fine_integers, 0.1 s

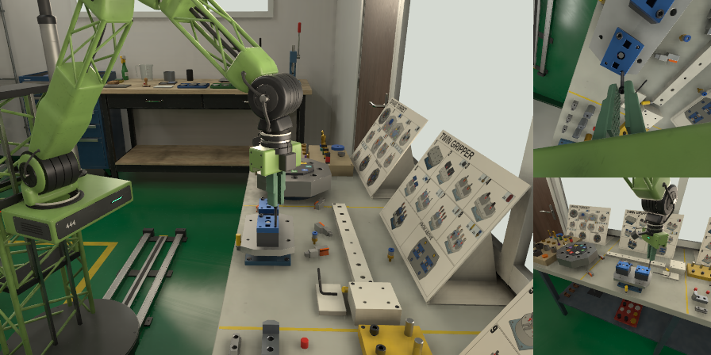R 868 -108 161, 2 -3 -100, 42 91 -2, 9. Camera 1154 -875 535, -35 87 -35, 93 37 0
86791,-10785,16061,6676,30436,-389,914

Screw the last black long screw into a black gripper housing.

86791,-10793,15531,6684,30418,-388,787
